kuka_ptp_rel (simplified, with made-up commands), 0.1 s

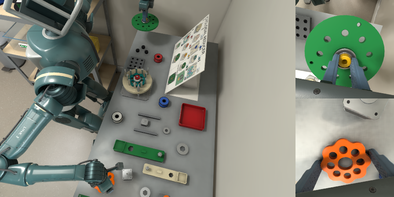R joints 101 128 -111 124 -103 83 -34, 176 -517 12, 0 0 -100, 54 -84 0, 96. L joints 125 66 -111 106 106 -96 20, 416 332 205, 0 0 -100, 33 94 -1, 23. Torso joints 373. Base. Camera 330 -622 883, 7 50 -86, 100 -8 3

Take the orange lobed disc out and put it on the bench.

R: GRIP(110.0)
L: GRIP(14.3)
